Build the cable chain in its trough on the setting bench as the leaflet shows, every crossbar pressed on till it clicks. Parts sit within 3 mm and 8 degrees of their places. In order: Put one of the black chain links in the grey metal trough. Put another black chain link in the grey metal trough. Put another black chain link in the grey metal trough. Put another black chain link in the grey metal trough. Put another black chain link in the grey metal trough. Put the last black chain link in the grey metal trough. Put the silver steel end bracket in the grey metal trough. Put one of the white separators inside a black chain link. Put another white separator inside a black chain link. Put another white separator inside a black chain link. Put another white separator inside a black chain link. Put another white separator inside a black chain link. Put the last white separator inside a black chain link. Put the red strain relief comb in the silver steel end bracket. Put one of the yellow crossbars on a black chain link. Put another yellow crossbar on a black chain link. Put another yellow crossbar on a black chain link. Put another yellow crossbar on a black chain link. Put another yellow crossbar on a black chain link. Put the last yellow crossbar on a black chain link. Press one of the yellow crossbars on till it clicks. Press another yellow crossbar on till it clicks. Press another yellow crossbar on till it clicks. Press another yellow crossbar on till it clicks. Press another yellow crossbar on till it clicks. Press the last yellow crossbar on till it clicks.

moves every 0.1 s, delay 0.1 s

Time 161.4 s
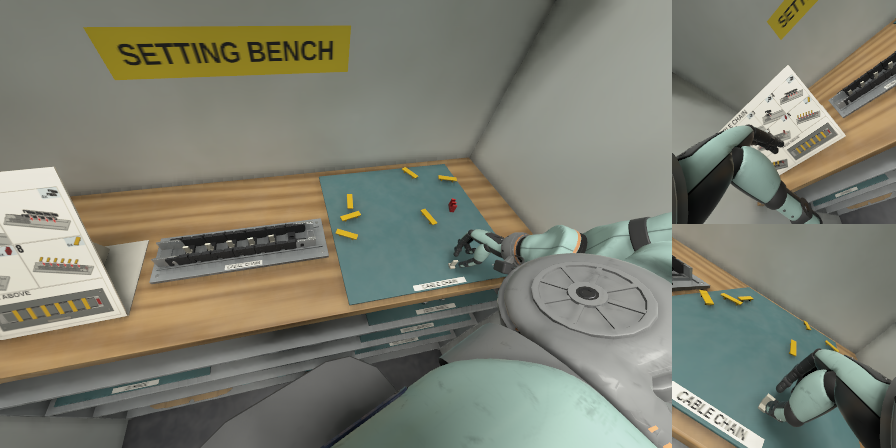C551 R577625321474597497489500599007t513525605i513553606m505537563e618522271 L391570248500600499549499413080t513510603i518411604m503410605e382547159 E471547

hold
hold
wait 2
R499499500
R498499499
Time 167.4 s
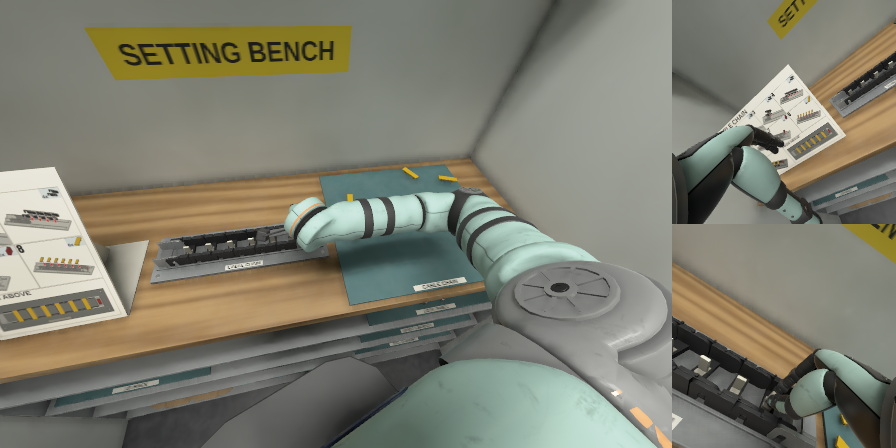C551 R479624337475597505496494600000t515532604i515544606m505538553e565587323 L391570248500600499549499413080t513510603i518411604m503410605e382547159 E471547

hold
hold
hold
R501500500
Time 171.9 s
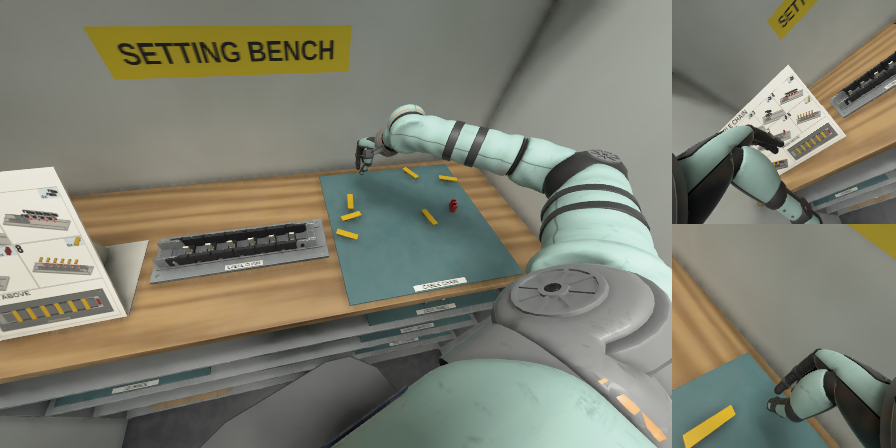C552 R525611383487599499460496592001t513529605i514549606m505537562e596562317 L391570247500600499549499413080t513510603i518411604m503410605e382547158 E471547

R563499504501478497500
R563498493502476497500
R562498483501474497500
R560499476501472497500
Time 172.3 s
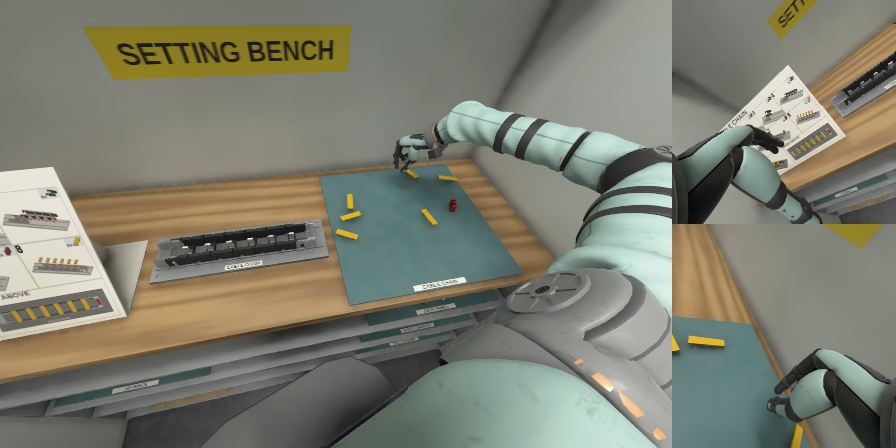C552 R553611384492600497432497573001t513529605i514549606m505537562e606554308 L391570247500600499549499413080t513510603i518411604m503410605e382547158 E471547

R559499474502471497500
R557500473502471497500e513505483
R553503474501473497500e510517486
R547507477501477497500e507526488
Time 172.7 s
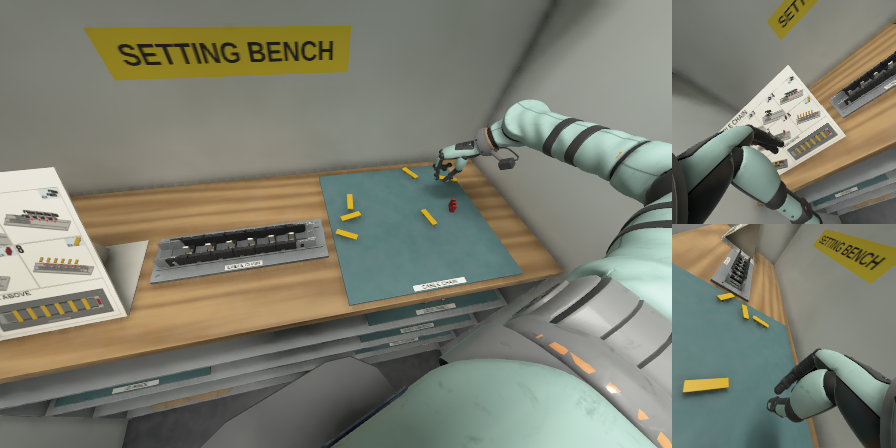C551 R579611374497600499408498538001t513529605i514549606m505537562e614552299 L391570248500600499549499413080t513510603i518411604m503410605e382547159 E471547

R530515485500483498500e500530496
R512521492499489498500e495525503
R501514497
R499505498500498499500
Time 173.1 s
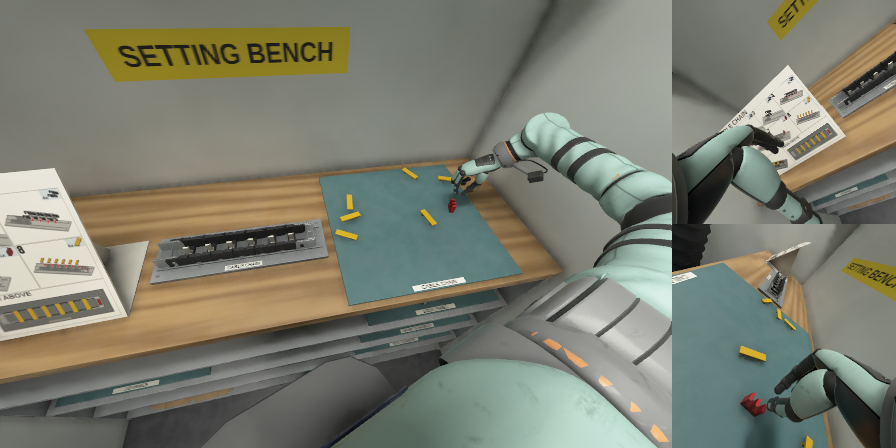C551 R589618369499600500402499517001t513529605i514549606m505537562e614563296 L391570248500600499549499413080t513510603i518411604m503410605e381547159 E471547

hold
hold
hold
hold
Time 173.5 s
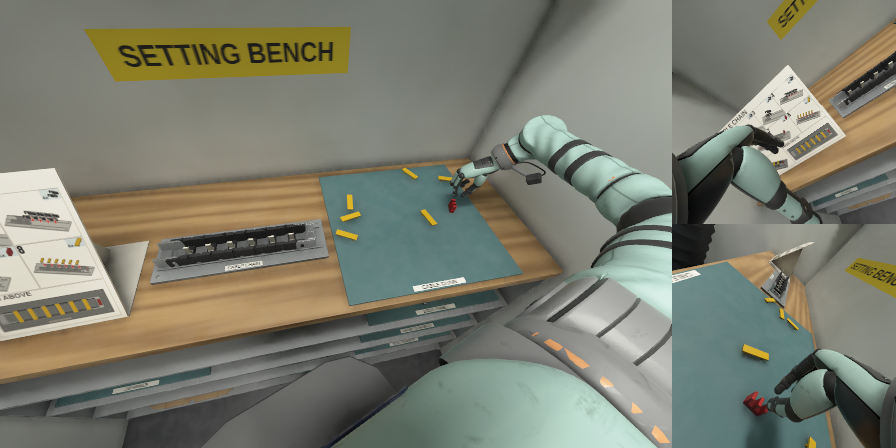C551 R589619369500600500401500516001t513529605i514549606m505537562e614564296 L391570248500600499549499413080t513510603i518411604m503410605e382547159 E471547

R500498498
hold
hold
R500500498500499500500t500498500i499501499
R500502498t500493500i499507499
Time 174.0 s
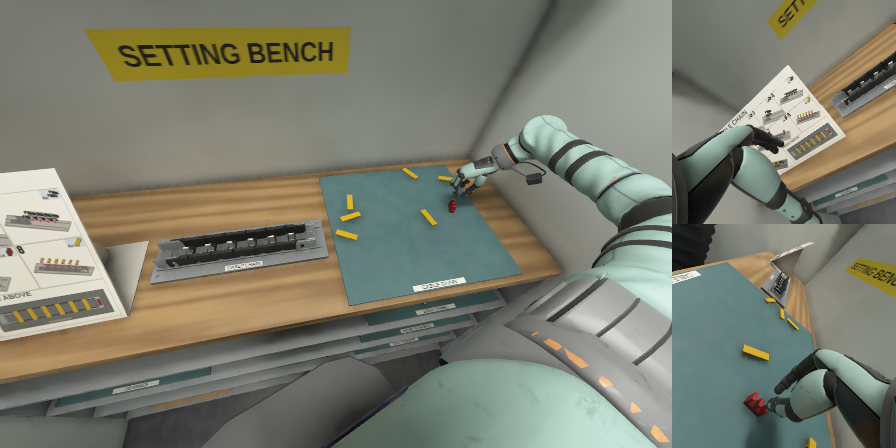C551 R589619368500600500401500516001t513529605i514549606m505537562e614564296 L391570248500600499549499413080t513510603i518411604m503410605e382547159 E471547

R500508499500499500500t500492500i499509500
R499514499500498499500t500493500
R499517499
R500517499500500500500i500501500
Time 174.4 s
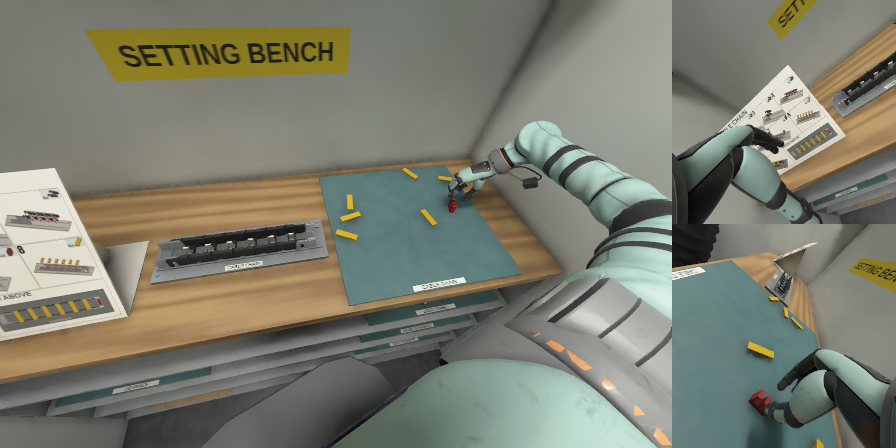C551 R589624368500600500401500514013t513521605i513557606m506537563e613568297 L391570248500600499549499413080t513510603i518411604m503410605e382547159 E471547

R500512499
R500507498
hold
hold
